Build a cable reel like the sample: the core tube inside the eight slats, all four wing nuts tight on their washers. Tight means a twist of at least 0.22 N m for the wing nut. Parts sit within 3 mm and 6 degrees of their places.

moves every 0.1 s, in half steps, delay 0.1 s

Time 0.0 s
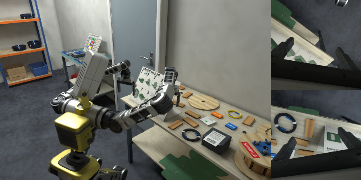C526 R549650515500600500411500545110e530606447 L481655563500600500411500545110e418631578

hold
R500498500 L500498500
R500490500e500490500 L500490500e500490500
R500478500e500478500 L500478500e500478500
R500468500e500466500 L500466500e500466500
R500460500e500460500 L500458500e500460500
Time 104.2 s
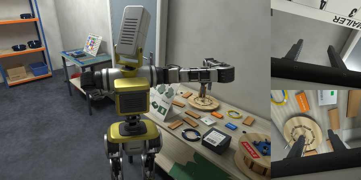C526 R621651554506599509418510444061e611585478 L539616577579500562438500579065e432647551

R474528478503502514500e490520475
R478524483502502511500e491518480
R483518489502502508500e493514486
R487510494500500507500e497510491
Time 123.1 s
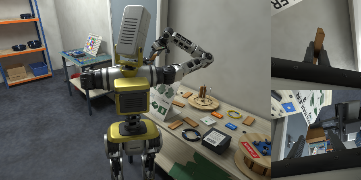C526 R532595593464582546421500438046e609588548 L531604600579500562449443564011e418620564

R500500500500500500490
R500500500500500500490
R500500500500500500490
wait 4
L500500500500500500540
L500500500500500500540
L500500500500500500534
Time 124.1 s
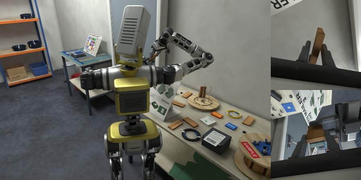C526 R532595593464582546421500438045e609588548 L531604600579500562449443564043e418620564

hold
hold
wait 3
R505500503
R512500508
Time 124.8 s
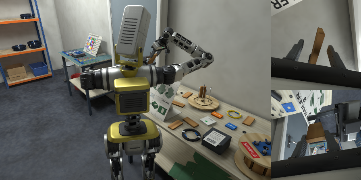C526 R532595593464582546421500438045e609588548 L531604600579500562449443564062e418620564

R521500516
R528502523
R538504527497504501500
R545506527494510501500
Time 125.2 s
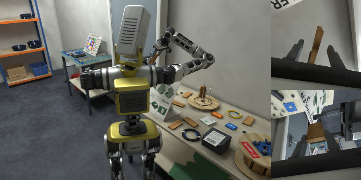C526 R536595596464582545421500438045e611590546 L531604600579500562449443564062e418620564

R551508524492516502500
R556512520488520504500
R560516515485524505500 L500500500503500502500
R559516512485526505500 L500500500508500505500
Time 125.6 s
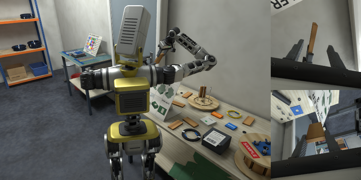C526 R547597601467584544415495447045e613591542 L531604600579500562449443564062e418620564

R561514513484528506500 L500500500514500511500
R563514512484528506500 L500500500520500517500e493470507
R562514511484528506500 L500500500525500521500e492464509
R560514510484528506500 L500500500528500523500
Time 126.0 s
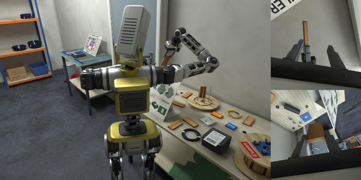C526 R560600604471587540407485466045e615593537 L531604600579500562454433558062e417617565

R558514509482526505500 L500500500530500524500
R559516507483526504500 L500498500531500525500
R558518506485528505500 L500500500530500524500
R557518504487530506500 L500500500530500524500
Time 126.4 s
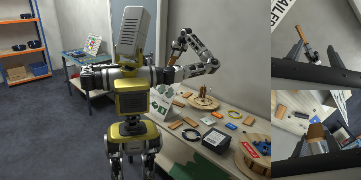C526 R573603605475591534403478487045e616594535 L531604600579500562468415541062e416609566

R556516498488530504500 L500500500530500524500
R555516493489530502500 L500500500530500524500
R554518490489530502500 L500500500531500525500e501462503
R554520487490530501500e506500476 L500500500531500525500e502460501
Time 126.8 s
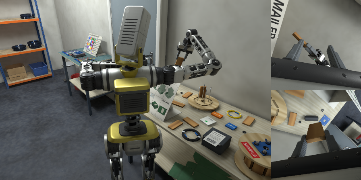C526 R585607605479593530404475511045e617595531 L531604600579500562484403520062e416603567

R553520484490530501500 L502500501530500524500e502462501
R551518483490532501500 L501498498530502524500e503466499
R552518486490532501500 L501502498530500524500e503466499
R553516489490530501500 L500500500530500524500
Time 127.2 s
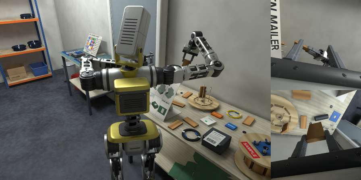C526 R596612602484595527410475535045e618596526 L531604600579500561502400497062e416595567

R554516487490530501500 L500498500530500524500
R555518485490530501500 L498502499530500524500
R555518485490532501500 L500500500530500524500
R553520484491532503500 L500498500530500524500
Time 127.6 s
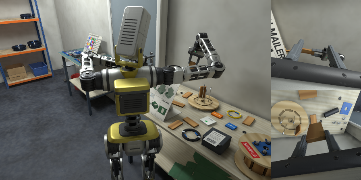C526 R608615599489597523420478556045e619596523 L531604600579500562520405475062e417588567

R552520486492530502500 L500500500527500520500
R552518486490530501500 L501500498522500517500
R552518486490530501500 L500500500516500513500e509476497
R552518486490532501500 L500500500511500509500
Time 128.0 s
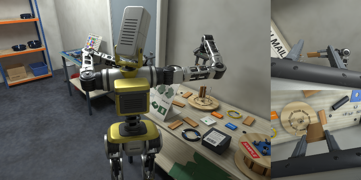C526 R619619596492598518436481574045e619596521 L531604600579500562534416457062e419582566

R553518484490532501500
R550518485490530501500 L500500500502500501500
R550518485490530501500
R550518485490530501500
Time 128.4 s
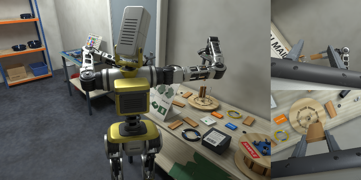C526 R630623592495599512455487588045e619596520 L531604600579500561537420452062e420579566

R548518488490530501500
R541520491493532500500
R536520492494532498500
R533520493492532497500
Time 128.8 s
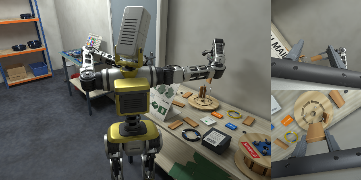C526 R640627590496600506477493597045e619596522 L531604600579500561537420452062e420579566

R529520495492530497500
R525524497495530497500
R523530498496526495500
R520536499497522498500
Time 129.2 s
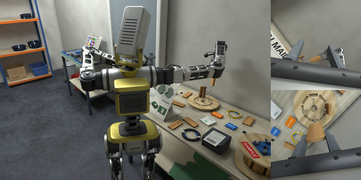C526 R647632589499600502500498600045e619597524 L531604600579500561537420453062e420579566

R512546500498514499500
R506556502498508499500
R503562499
R501566498500502500500
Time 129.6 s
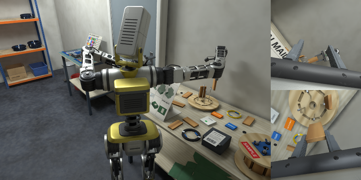C526 R650642589500600500511500599045e619597524 L531604600579500561537420452062e420579566

R498568499
R500568500
R500560500
R500552500
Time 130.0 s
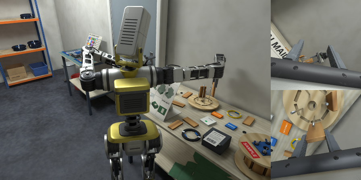C526 R650657588500600500512500599045e619598524 L531604600579500561537420452062e420579566

R500536500
R499522502
R499510502
hold
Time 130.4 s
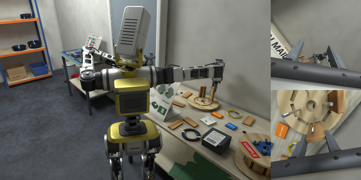C526 R650665588500600500512500599045e619599524 L531604600579500561537420452062e420579566

hold
R501500498
R501502498
R501506498
R501508498503500499500
